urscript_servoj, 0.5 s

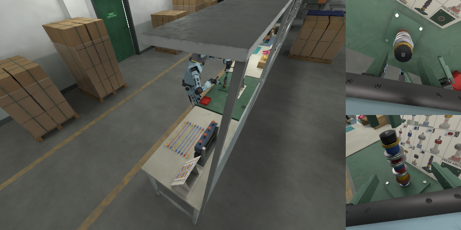R joints 46 55 -57 136 4 -38 -128, 441 -109 995, 74 60 -31, 63 -78 0, 110. L joints 119 3 -97 73 104 -87 66, 501 -34 1071, 0 0 -100, -5 -100 0, 61. Torso joints 477. Base. Camera 442 -2267 2272, -28 67 -69, 94 32 -7
servoj([0.7953, 0.9593, -0.9979, 2.3695, 0.0752, -0.6713, -2.2383]) # right
rq_move(0) # right
servoj([2.0811, 0.0587, -1.7003, 1.2762, 1.8135, -1.5232, 1.1451]) # left
rq_move(113) # left
set_torso([0.477])
set_base([0.000, 0.000, 0.0000])

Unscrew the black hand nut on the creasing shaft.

servoj([2.0375, 0.0627, -1.7201, 1.2971, 1.7765, -1.4861, 1.1683]) # left
rq_move(122) # left
set_base([0.000, 0.000, -0.0001])
